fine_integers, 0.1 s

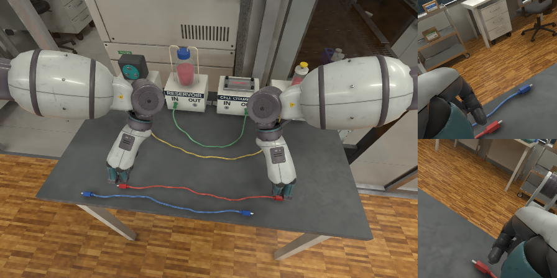R 458 -165 56, 8 -16 -98, -98 -19 -4, 13, tips 24 35 133, 26 82 135, 9 55 93. L 444 302 57, 3 21 -98, 99 -13 0, 13, tips 24 -35 133, 26 -82 135, 9 -55 93. Base. Head 7 53. Camera 165 9 628, 60 7 -80, 12 -99 0
45812,-16481,5569,23474,-19537,2502,1308,2381,3476,13346,2571,8196,13503,895,5452,9289,44366,30230,5663,-22543,-19704,-2368,1311,2403,-3477,13308,2579,-8192,13529,874,-5464,9250,0,0,0,1224,9255

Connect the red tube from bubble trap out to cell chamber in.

43607,-17077,3729,22081,-20425,2283,1278,2382,3456,13348,2548,8196,13494,896,5454,9302,41892,30913,3806,-21342,-20882,-2202,1322,2370,-3456,13315,2521,-8183,13517,875,-5465,9263,-3,-1,2,1232,9251
